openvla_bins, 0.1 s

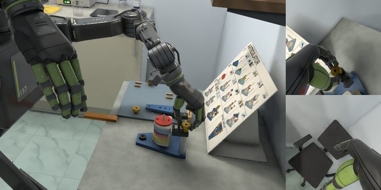R -146 -4 524, -7 87 49, 73 38 -57, 96, tips 15 -12 123, 21 106 124, 4 106 125, -13 107 122, -28 104 102. L 133 88 915, -6 86 50, -92 -24 30, 21, tips 15 -28 124, 24 -64 125, 6 -63 125, -10 -42 57, -22 -41 51. Base. Camera 645, 7 -87 -49

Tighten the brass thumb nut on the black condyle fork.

128 128 128 128 128 128 255 128 128 128 128 128 128 128 128 128 128 128 128 128 128 128 128 128 128 126 157 144 16 128 128 128 128 128 128 128 128 128 128 128 128 128 127 127 128 128 128
